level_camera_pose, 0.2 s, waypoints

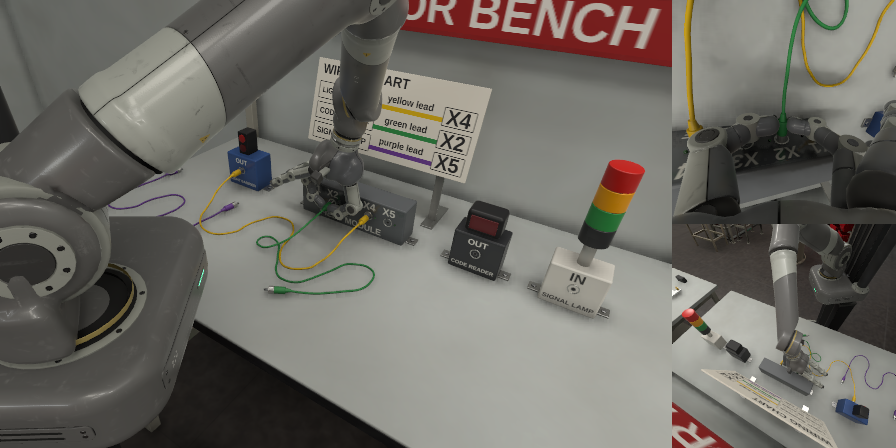R -11 521 833, -21 97 14, -82 -25 52, 8, tips 0 -18 157, 30 125 156, 0 13 160, -30 125 157. Base. Camera 568, 2 56 83, 100 -3 0
R497630458479597514418475552008t500500500i500500500m500500500r500500500 B500500500

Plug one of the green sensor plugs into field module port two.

R497630458479597514419475552011t500497500i500498501m500502500
